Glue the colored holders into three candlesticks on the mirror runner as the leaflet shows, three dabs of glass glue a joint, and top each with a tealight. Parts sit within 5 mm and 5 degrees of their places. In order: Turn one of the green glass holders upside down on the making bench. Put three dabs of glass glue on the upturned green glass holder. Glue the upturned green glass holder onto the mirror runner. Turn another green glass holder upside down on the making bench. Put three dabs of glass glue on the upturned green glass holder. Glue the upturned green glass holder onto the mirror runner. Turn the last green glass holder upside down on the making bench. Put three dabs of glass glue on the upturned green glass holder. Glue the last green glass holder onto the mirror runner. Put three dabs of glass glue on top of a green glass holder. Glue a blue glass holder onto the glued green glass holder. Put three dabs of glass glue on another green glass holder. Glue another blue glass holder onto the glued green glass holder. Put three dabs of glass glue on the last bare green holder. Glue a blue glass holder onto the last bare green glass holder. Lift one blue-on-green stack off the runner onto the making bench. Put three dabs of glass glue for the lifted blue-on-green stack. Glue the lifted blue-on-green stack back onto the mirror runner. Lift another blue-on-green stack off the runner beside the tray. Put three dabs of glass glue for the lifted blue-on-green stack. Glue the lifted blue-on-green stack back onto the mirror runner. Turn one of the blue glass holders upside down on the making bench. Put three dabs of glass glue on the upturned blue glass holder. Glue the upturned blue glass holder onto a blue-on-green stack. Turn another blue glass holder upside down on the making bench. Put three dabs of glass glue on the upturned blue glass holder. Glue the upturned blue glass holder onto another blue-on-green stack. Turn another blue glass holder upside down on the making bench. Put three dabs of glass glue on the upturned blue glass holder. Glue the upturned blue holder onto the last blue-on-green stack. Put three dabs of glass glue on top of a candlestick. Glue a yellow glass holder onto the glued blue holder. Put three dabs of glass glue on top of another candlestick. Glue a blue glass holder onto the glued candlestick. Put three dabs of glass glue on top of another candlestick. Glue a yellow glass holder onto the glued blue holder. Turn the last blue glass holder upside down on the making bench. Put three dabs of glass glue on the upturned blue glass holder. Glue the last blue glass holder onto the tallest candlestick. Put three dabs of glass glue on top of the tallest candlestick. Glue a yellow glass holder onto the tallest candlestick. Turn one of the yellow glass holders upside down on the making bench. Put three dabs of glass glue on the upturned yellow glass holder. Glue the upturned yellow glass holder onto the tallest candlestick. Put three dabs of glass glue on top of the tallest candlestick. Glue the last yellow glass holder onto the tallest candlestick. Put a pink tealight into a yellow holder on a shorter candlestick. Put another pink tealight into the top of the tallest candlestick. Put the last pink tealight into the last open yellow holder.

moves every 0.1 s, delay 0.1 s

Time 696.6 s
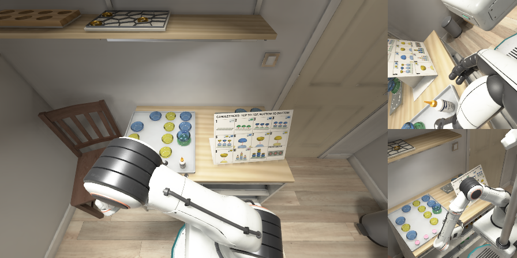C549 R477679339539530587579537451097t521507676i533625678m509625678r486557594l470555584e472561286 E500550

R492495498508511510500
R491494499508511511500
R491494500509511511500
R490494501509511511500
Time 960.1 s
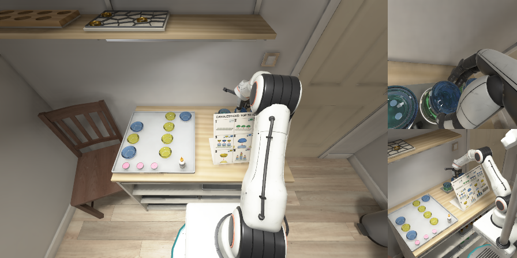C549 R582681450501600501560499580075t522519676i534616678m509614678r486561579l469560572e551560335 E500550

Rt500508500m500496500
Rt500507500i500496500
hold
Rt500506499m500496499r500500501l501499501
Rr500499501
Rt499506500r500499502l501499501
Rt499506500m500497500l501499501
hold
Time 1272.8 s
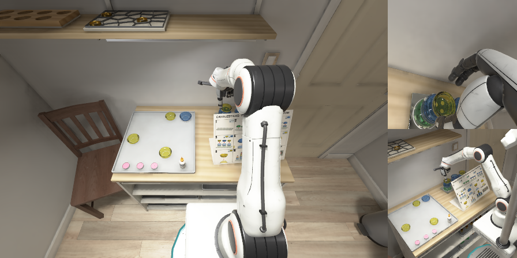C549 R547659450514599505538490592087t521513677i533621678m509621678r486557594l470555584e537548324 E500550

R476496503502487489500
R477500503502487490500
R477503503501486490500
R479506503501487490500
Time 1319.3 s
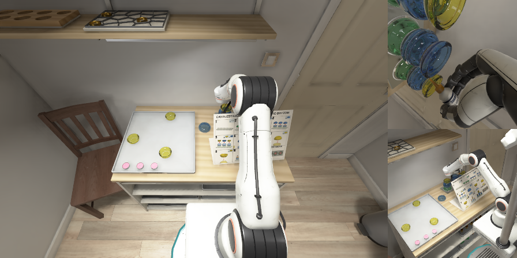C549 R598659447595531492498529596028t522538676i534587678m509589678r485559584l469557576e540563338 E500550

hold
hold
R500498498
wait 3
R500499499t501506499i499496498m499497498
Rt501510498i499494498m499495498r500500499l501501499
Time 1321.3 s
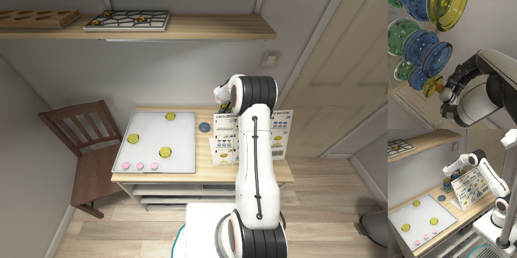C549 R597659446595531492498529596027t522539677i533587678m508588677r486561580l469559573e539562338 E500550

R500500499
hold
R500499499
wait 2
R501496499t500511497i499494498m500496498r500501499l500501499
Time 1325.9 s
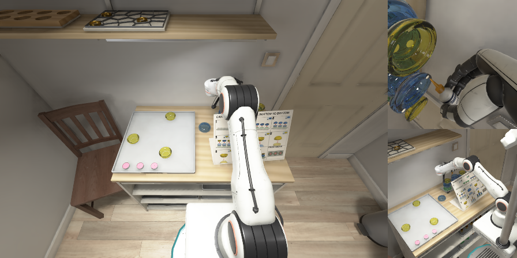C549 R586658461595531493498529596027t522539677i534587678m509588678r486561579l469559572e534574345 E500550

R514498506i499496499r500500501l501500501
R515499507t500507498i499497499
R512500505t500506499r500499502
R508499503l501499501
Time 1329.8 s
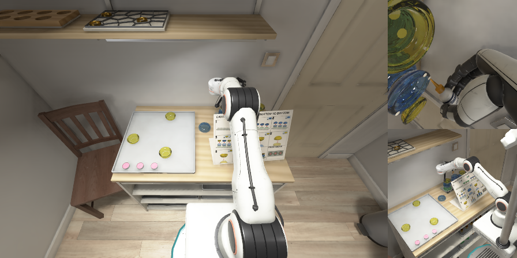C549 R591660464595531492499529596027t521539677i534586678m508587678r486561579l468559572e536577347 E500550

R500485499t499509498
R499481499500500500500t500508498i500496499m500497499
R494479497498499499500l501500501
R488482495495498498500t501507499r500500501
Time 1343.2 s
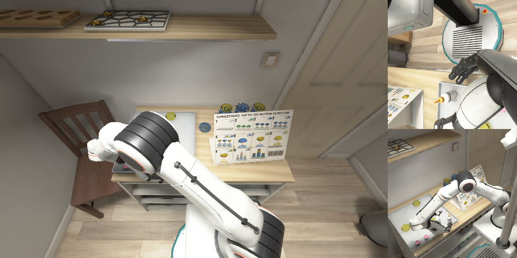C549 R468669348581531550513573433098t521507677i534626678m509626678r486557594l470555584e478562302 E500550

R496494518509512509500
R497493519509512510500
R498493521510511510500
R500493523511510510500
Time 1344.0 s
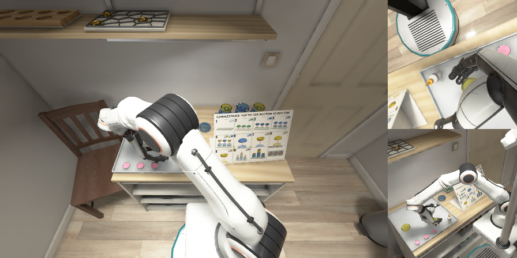C549 R467665367584543532470587461098t521507677i534626678m509626678r486557594l470555584e488556308 E500550

R511497529513507510500
R513498529513506510500
R514499529514505510500
R514500527514505510500
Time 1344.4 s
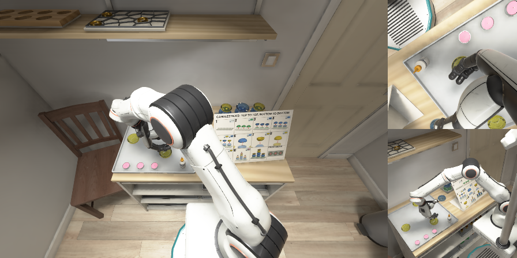C549 R471665380582548531455588483098t521507677i534626678m509626678r486557594l470555584e495552309 E500550

R514500526514504510500
R513501523512503510500
R511501519510502508500
R508501512507501506500
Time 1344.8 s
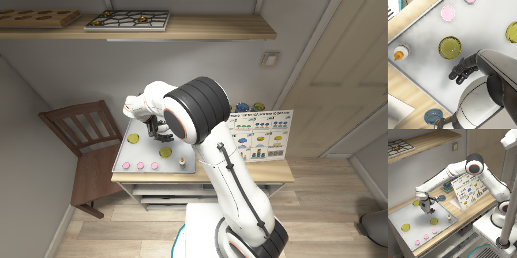C549 R476666392577553535442582503098t521507677i534626678m509626678r486557594l470555584e502547309 E500550

R505500507505500504500
hold
hold
R501499499
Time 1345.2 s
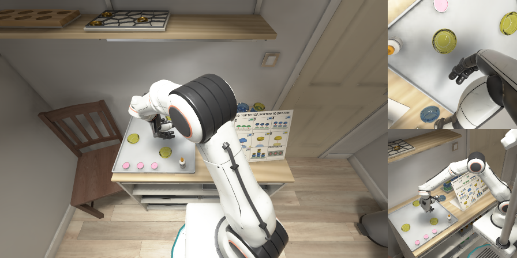C549 R477666395575555537439579509098t521507677i534626678m509626678r486557594l470555584e505545308 E500550

R501499499500500500500
hold
R503500501501501501500
R504500504503501503500
R507501507505502506500
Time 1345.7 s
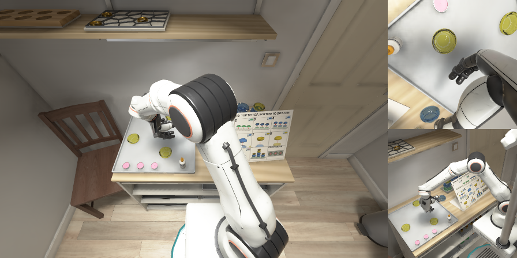C549 R478667395575555537438578509098t521507677i534626678m509626678r486557594l470555584e505545308 E500550

R509501509507504509500
R511503511509506511500
R511505510509506513500
R512506507508507513500
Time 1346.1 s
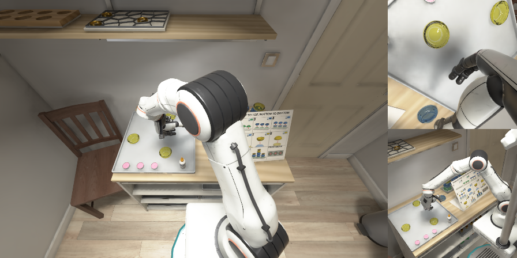C549 R481668399571560538431569521098t521507677i534626678m509626678r486557594l470555584e509543307 E500550

R512507504507508514500
R511507503505508514500
R511506501504509513500
R510506500503511513500
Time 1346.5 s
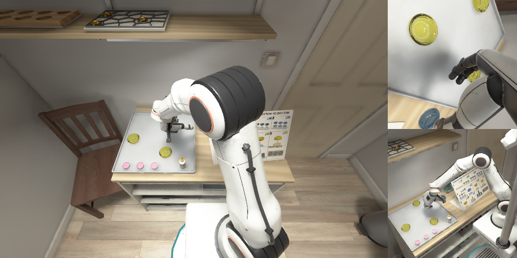C549 R485672402562569536422551536098t521507677i534626678m509626678r486557594l470555584e514540306 E500550

R510506499502512512500
R510506499501513511500
R509504501501513510500
R508504501500514510500
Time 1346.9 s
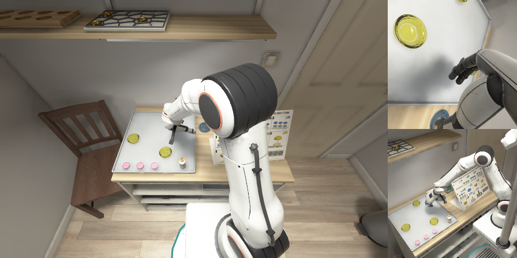C549 R488675402555579528422535552098t521507677i534626678m509626678r486557594l470555584e518539306 E500550

R509503502500515509500
R509503503500515508500
R509503504500515508500
R510503506501515508500
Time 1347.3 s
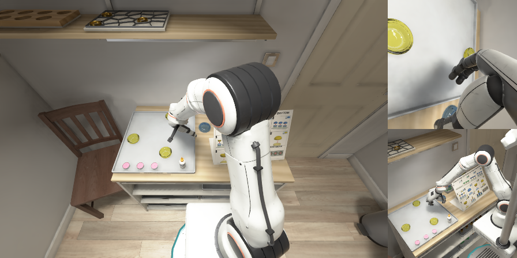C549 R491678402548586516431525568098t521507677i534626678m509626678r486557594l470555584e520539307 E500550

R510502507501515507500
R510501507501515506500
R511500507501516506500
R511500507501516506500
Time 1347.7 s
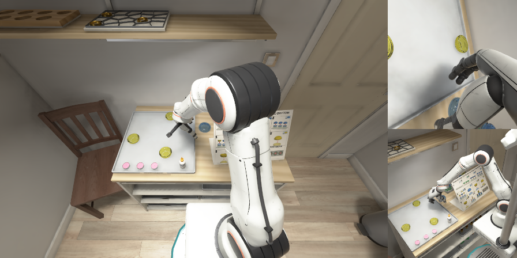C549 R495680405540591506447518583098t521507677i534626678m509626678r486557594l470555584e521540310 E500550

R511500508501516506500
R511499509502515505500
R511499510502516504500
R512498511502516504500
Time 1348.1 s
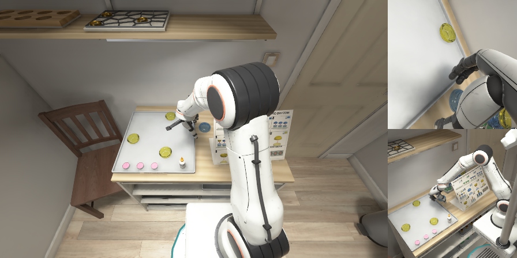C549 R499680408532595498468513594098t521507677i534626678m509626678r486557594l470555584e522541312 E500550

R512498511502516505500
R512497511503516505500
R512498510503516504500
R512498510503516504500
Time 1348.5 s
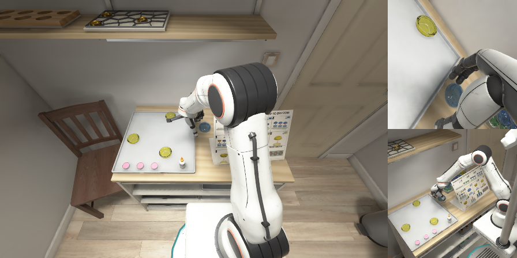C549 R503680413524597494491509599098t521507677i534626678m509626678r486557594l470555584e522543315 E500550

R513498511503516504500
R513498511503516504500
R513497511503516504500
R514497510504516503500
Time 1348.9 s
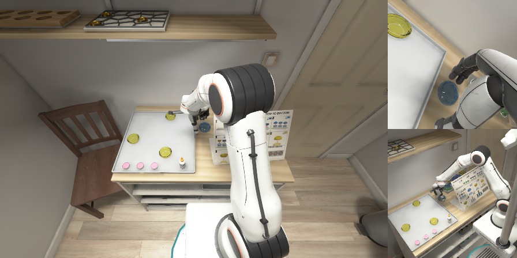C549 R508680418515599492516505599098t521507677i534626678m509626678r486557594l470555584e523544317 E500550

R515497511505517503500
R514498511504516503500
R514498511504516503500
R514497511504516503500
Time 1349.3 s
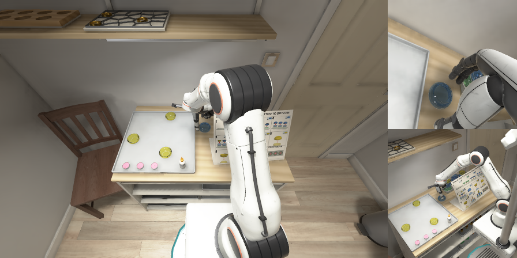C549 R513679423508600495540501592098t521507677i534626678m509626678r486557594l470555584e523546320 E500550

R514498511504515503500
R512502510504513503500
R510507507503510502500
R506512503502506501500
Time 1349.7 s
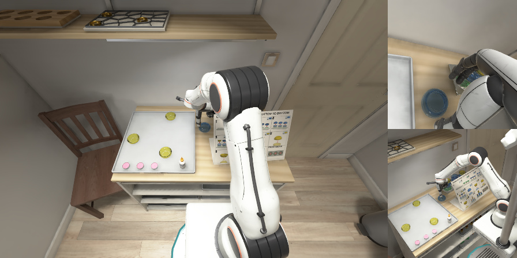C549 R519680428502600499560499580098t521507677i534626678m509626678r486557594l470555584e524549323 E500550

R504517500501503500500
R502517500
R501515500
R500510499
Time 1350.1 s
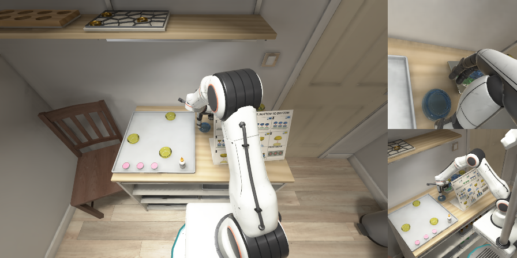C549 R520686430501600501564499576098t521507677i534626678m509626678r486557594l470555584e523553327 E500550

R500505498
R500501499
hold
hold
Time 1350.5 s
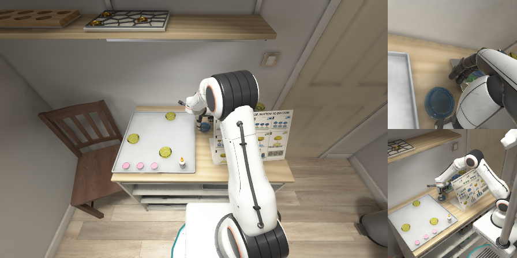C549 R520690430501600501564499577098t521507677i534626678m509626678r486557594l470555584e522554329 E500550

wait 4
R500499498
hold
R501499499
hold
hold
R501502499
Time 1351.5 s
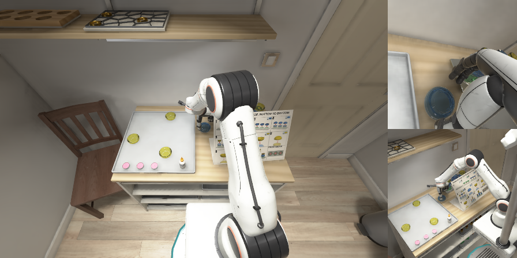C549 R520690429501600501564498577098t521507677i534626678m509626678r486557594l470555584e522554329 E500550

R502506499
R502510500500500501500
R502512500
R502512499
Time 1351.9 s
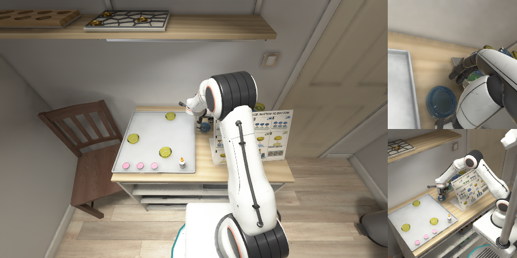C549 R520693430500600501564499577098t521507677i534626678m509626678r486557594l470555584e522555330 E500550

R502510499
R501508499
R500506499
R500503499
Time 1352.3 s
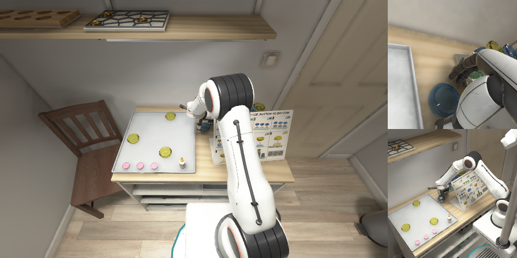C549 R521698430500600501564499577098t521507677i534626678m509626678r486557594l470555584e522558332 E500550

R500502499
hold
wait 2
R500499498
R499499497
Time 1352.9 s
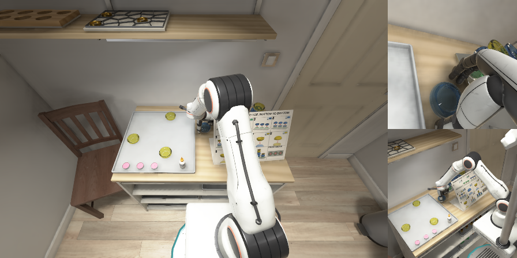C549 R520699430500600501564499577098t521507677i534626678m509626678r486557594l470555584e521559333 E500550

R499499497
hold
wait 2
Rt500504500i500495500m500495500
hold
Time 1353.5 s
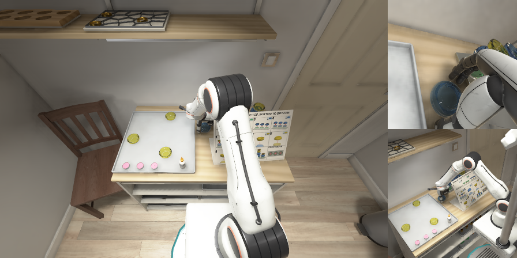C549 R520699429500600501564499577098t521507677i534626678m509626678r486557594l470555584e521559333 E500550

Ri500495500m500495500
Rt500503500i500495500m500495500
Rt500503500i500495500m500495500
Rt500503500i500495500m500495500
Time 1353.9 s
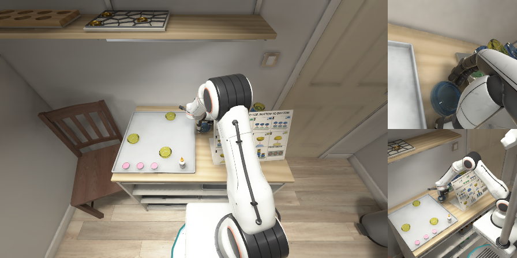C549 R520699429500600501564499577088t522511677i534619678m509620678r486557594l470555584e521559333 E500550

Rt500503500i499500500m500495500
Rt500503500i500501500m500495500
Rt500504500i500501500m500499500
Rt500504500
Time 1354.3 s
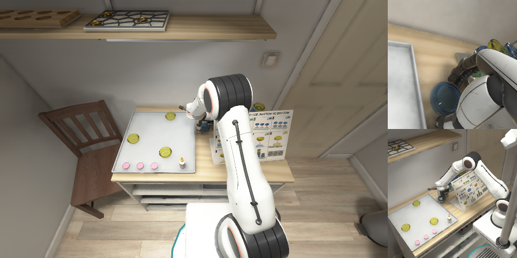C549 R520699429500600501564499577080t522515677i534617678m509615678r486557594l470555584e521559333 E500550

Rt500502500i500498500m500498500
Rt500507500i500496500m500495499r500501497l501501497
Rt500511499i499494499m500492498r500500496l501501496
Rt500512499r500500496
Rt500513499i499494500m500492499r500500496l501501496
Ri500494500m500492499r500500496
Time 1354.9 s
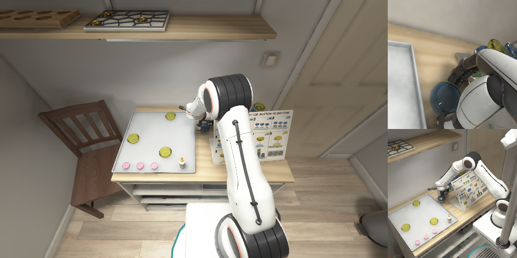C549 R520699429500600501564499577076t521516677i533614678m509613678r486557590l470556580e521559333 E500550

Rm500491499r499500496l500501497
Rt501513499r499501496l500500497
R500498500
R500495500r500501496l500501497
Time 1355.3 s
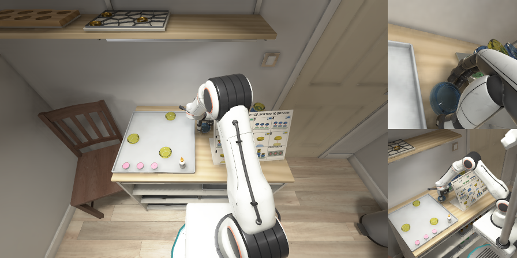C549 R520699429500600501564499576076t522516677i534614678m509612678r486558585l470557576e521559333 E500550

R500491500
R501485499r500501497l500501498
R501481499
R502476500r500502498l500501499
